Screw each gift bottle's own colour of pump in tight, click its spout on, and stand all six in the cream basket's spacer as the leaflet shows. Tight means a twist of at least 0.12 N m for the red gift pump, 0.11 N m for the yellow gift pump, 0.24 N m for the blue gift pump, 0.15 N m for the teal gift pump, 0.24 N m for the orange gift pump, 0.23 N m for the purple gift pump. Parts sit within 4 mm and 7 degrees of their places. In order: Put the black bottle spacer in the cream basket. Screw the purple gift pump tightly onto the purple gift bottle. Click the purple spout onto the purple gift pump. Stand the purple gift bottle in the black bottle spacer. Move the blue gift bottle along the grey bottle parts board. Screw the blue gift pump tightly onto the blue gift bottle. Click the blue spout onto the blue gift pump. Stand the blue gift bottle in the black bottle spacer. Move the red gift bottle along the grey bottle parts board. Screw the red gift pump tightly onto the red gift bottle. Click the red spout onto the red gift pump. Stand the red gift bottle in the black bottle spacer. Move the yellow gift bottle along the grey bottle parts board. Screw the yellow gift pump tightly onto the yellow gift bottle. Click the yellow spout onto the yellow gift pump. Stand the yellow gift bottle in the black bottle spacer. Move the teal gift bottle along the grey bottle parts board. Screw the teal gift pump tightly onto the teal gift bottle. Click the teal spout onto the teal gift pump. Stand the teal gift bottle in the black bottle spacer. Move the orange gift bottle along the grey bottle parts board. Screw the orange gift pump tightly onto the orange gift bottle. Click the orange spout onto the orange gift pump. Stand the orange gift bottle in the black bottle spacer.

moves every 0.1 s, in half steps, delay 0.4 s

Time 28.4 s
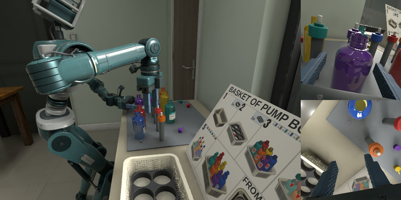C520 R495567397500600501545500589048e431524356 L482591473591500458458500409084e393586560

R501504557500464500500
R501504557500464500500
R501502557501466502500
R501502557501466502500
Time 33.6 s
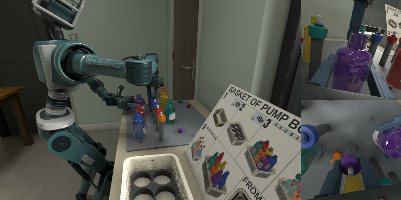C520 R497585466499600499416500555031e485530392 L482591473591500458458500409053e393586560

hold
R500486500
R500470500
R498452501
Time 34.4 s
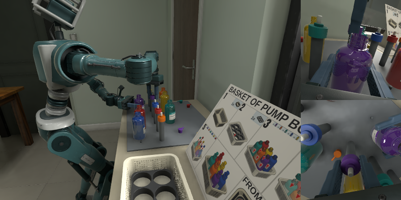C520 R497581466499600499416500555031e485529392 L482591473591500458458500409053e393586560

R499422498
R496428500500494500500
R490440503500488500500
R478464509500480500500
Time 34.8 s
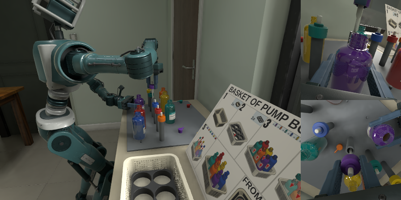C520 R497565467499600500416500555031e486525393 L482591473591500458458500409053e393586560

R467488514500472500500e504488513
R464500518500468500500
R462502519501466502500
R463502516501466502500
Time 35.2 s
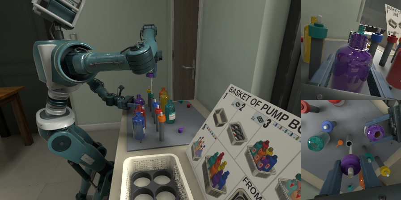C520 R495551467499600500413500550031e487521396 L482591473591500458458500409053e393586560

R463502516500466500500
R466502517500470500500
R468502516500472500500
R472502511500476500500
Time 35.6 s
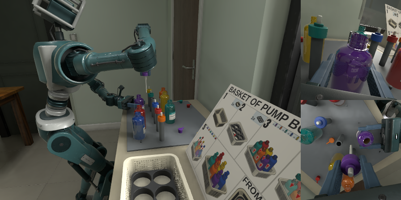C520 R487550471499600500404499528031e489519399 L482591473591500458458500409053e394586560

R478502509500480500500
R484500508501484502500
R487500506501490502500
R493500504500494500500
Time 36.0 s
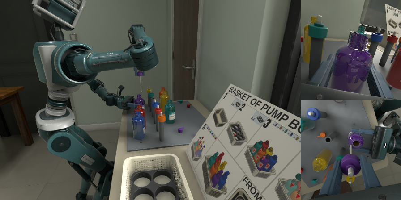C520 R480551474500600500400500506031e491519403 L482591473591500458458500409053e394586560

hold
hold
hold
R502510499
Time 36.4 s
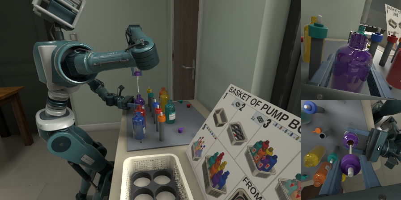C520 R477551475499600500400499496031e491519405 L482591473591500458458500409053e394586560

R504524498
R504538498
R502550499
R499558498e497518488
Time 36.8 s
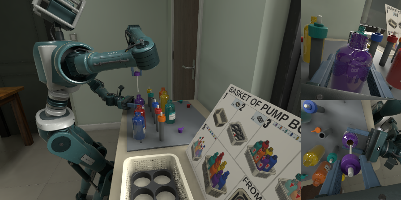C520 R477551476499600500400499495031e492519405 L482591473591500458458500409053e394586560

R499562498
R501556497
R502552499
R503542501
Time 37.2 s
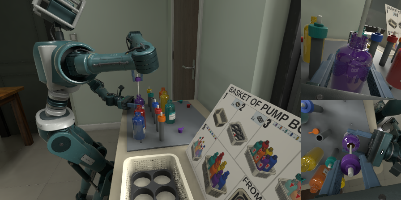C520 R477560475499600499400499495031e491522404 L481591473591500458458500409053e394586560

R501536502
R500528500
R498520501
R498510501
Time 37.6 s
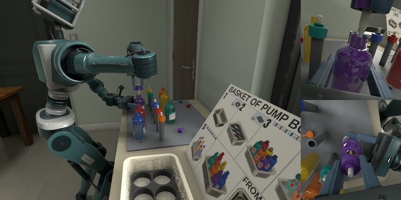C520 R477572475499600499400499495031e490526401 L482591473591500458458500409053e393586560

hold
hold
R500502500
R500504500
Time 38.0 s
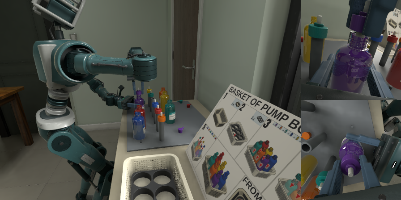C520 R477577475499600500400499495031e490529401 L481591473591500458458500409053e393586560

R500506500
R500508500
R500510500
R500510500
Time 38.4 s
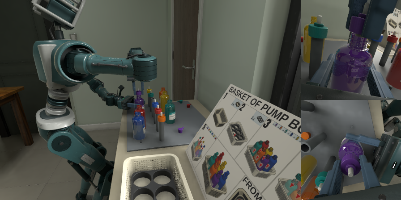C520 R477578475499600500400499495031e490529401 L481591473591500458458500409053e393586560

R500508500
R500506500
R500506500
R500504500
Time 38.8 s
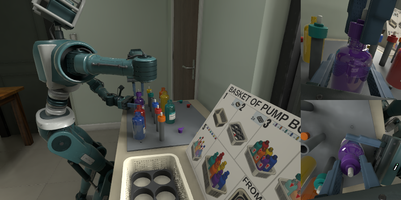C520 R477580475499600500400499495031e490530401 L481591473591500458458500409053e393586560

hold
hold
R500502500
hold
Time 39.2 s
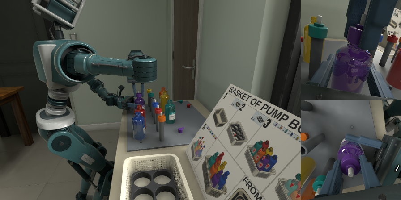C520 R477581475499600500400499495031e490530401 L482591473591500458458500409053e393586560

R500504500
hold
R500506500
hold
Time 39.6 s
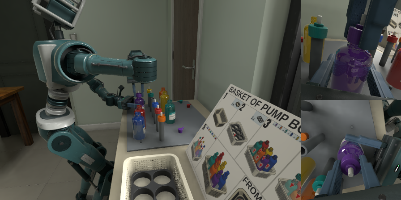C520 R477581475499600500400499495031e490530401 L482591473591500458458500409053e393586560

hold
R500506500500522500500
R502506499500546500500
R502506499500568500500e500496500
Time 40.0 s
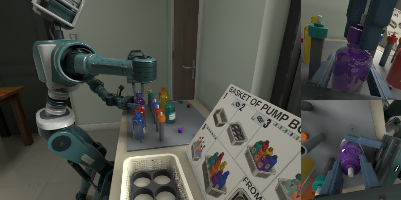C520 R477581475500600500400500495031e490530401 L482591473591500458458500409053e393586560

R500504500500584500500
R500504500500594500500
R500504500500594500500
R500504500500594500500
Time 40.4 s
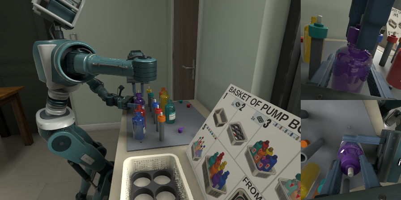C520 R477581475500600500401500516031e490531401 L482591473591500458458500409053e393586560

R500504500500596500500
R500504500500596500500e500498500
R500504500500594500500
R500504500502594499500
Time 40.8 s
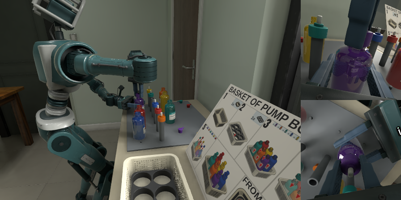C520 R478581475499600500433500574031e490530401 L482591473591500458458500409053e393586560

R501504502502594499500
R501504502500594500500
R501504502500596500500e501498502
R500504500502594499500
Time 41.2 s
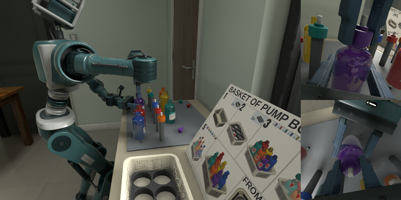C520 R478581475499600500496500600031e490530401 L481591473591500458458500409053e393586560

R500504500502594499500
R500504500502596499500
R501504502500592500500
R501504502500578500500
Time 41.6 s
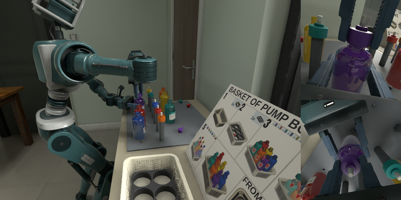C520 R478581475500600500560500580031e490530401 L482591473591500458458499409053e393586560

R501504502500560500500
R501504502502532499500
R501504502502512499500
hold
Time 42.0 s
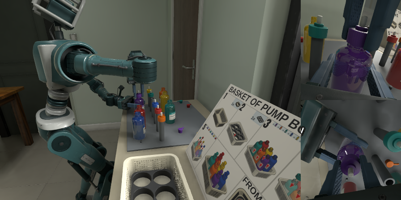C520 R478581474500600500597500525031e490531401 L482591473591500458458500409053e393586560

hold
R501504502500522500500e501494502
R501504502500544500500
R501504502500568500500
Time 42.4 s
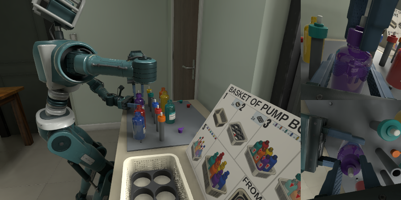C520 R478581474500600501600500505031e490531401 L482591473591500458458500409053e393586560

R501504502502584499500
R501506502501592497500
R503506501499594498500
R503506501500594500500
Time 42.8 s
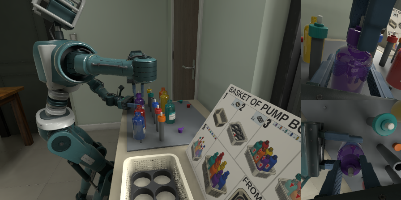C520 R478581474500600500599500484031e490530401 L482591473591500458458499409053e393586560

R503506501500594500500e500498500
R502506499499594498500
R503506501499594498500
R503504501500594500500
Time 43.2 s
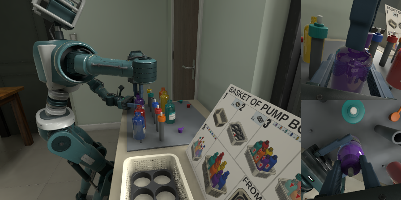C520 R477581474501600500568499427031e490531401 L482591473591500458458499409053e393586560

R503504501500594500500
R502504499500596500500
R502504499499594498500e501496502
R502504499500594500500
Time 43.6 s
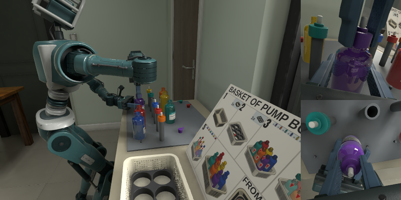C520 R477581475500600499507499400031e490531401 L482591473591500458458500409053e393586560

R502504499500592500500
R502504499500578500500
R502504499500558500500
R502504499500532500500
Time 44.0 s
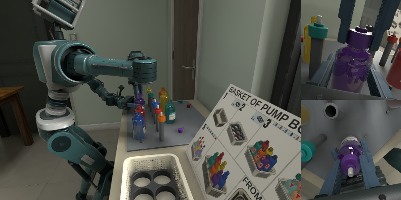C520 R477582475500600499443500418031e490531401 L482591473591500458458500409053e393586560

hold
hold
R500504500500502500514
R501502502500502500510
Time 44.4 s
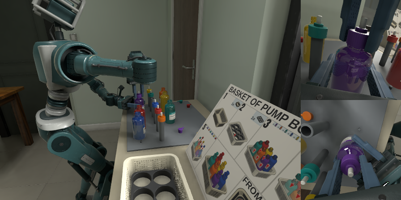C520 R477582475500600500410500456031e490531401 L482591473591500458458500409053e394586560

hold
R500500500500496500500
R499500498500476500500
R499500498500452500500
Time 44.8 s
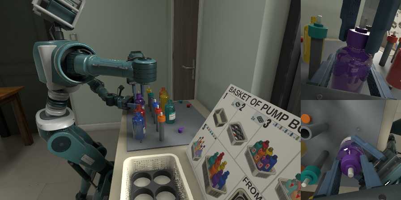C520 R477582475500600499409499458039e490532401 L482591473591500458458500409053e394586560

R500500500500426500500
R500500500500406500500e500494500
R500500500500398500500
R502500499500396500500
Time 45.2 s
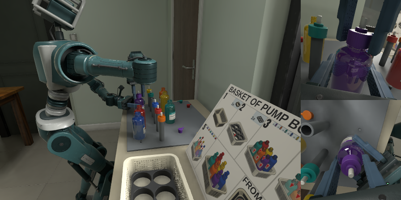C520 R477582475500600499415499448041e490532401 L481591473591500458458500409053e393586560

R502500499500394500500
R500500500500394500500
R498500501500396500500
R500500500500396500500e501494502
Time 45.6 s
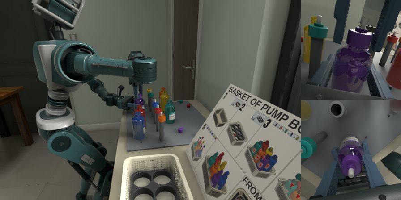C520 R477582475500600499466499406041e490531401 L481591473591500458458500409053e393586560

R500500500502396499500
R500500500502398499500
R500500500500396500500
R500500500500396500500
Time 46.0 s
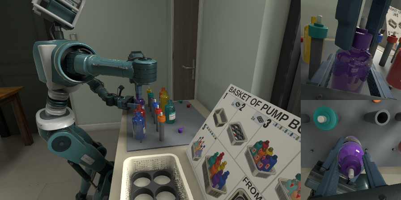C520 R477582475500600499542499409041e490532401 L481591473591500458458500409053e393586560

R500502500500396500500e500496500
R500502500500396500500
R500500500500396500500
R500498500500396500500
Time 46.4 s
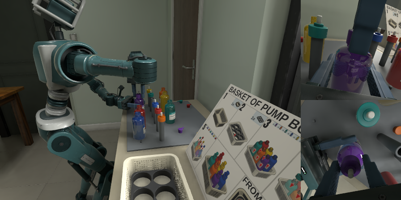C520 R478582475501600500593499463041e490531401 L481591473591500458458500409053e393586560

R500498500500398500500
R498500501500400500500
R500500500500414500500e500494500
R500500500500436500500
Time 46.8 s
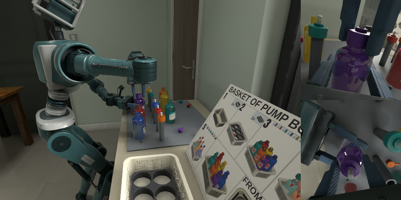C520 R478582475500600501592499539041e490531401 L482591473591500458458500409053e393586560

R500500500500466500500
R500500500500488500500
hold
hold
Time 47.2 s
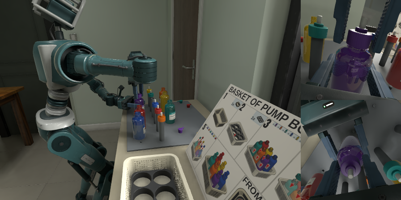C520 R478582475500600501548499588041e490531401 L482591473591500458458500409053e393586560

R500500500500500500494
hold
R500500500500500500494
hold
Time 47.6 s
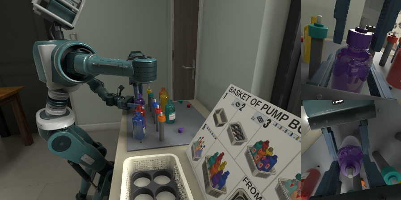C520 R478582475500600501539499592041e490531401 L482591473591500458458500409053e393586560

R500500500500500500494
hold
hold
hold
